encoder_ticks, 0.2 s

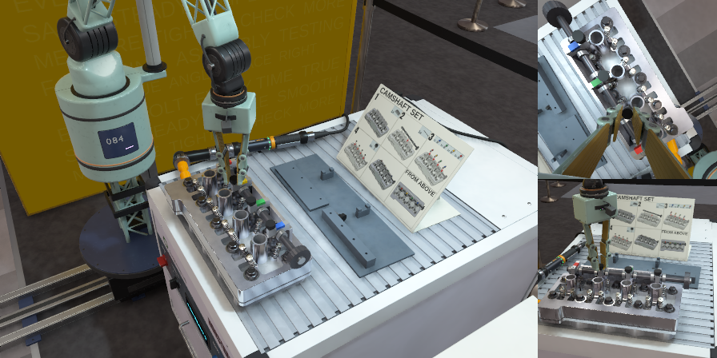R joints -18 34 119 0 27 58, 651 199 197, 0 0 -100, -64 -77 0, 24. Torso joints 143. Camera 1572 -217 995, -67 39 -63, 50 87 0
1845,2433,3406,2043,2350,2712,24,143

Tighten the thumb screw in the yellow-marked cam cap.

1844,2435,3407,2042,2349,2958,0,143
